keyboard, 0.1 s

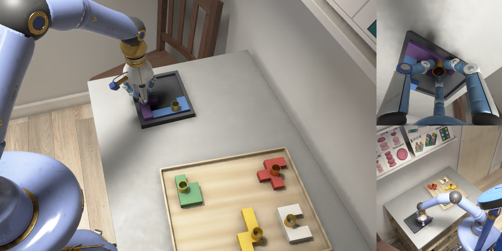R -136 814 742, 2 100 0, -30 1 95, 19, tips 0 -18 144, 14 8 144, -16 9 144. Base. Camera 864, 1 79 61, 100 -1 0

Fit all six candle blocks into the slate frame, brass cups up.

> f1 s1 x14
